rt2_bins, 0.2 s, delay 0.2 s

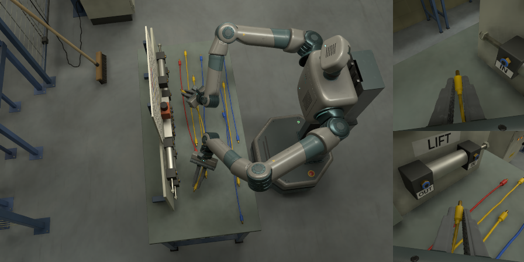R 731 -187 953, 49 -59 -64, -77 -64 0, 15. L 729 348 951, 38 67 -64, 88 -48 1, 14. Base. Camera 712 777 2715, -1 -38 -93, -99 12 -4

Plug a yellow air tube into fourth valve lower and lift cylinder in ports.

0 120 119 150 128 128 147 255 120 99 150 128 127 104 255 128 128 128
